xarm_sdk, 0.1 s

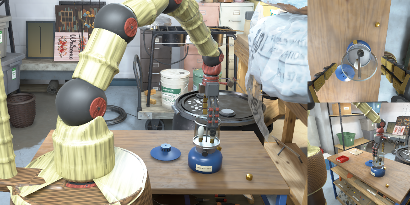R 615 -364 215, 0 1 -100, -98 -17 0, 132. Camera -780 -264 810, 93 9 -35, 10 -100 1
arm.set_servo_cartesian([615.5, -363.6, 215.4, 179.8, 0.4, -79.9])
arm.set_gripper_position(850)

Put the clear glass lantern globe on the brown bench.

arm.set_servo_cartesian([615.8, -362.2, 189.9, 180.0, 0.1, -80.0])
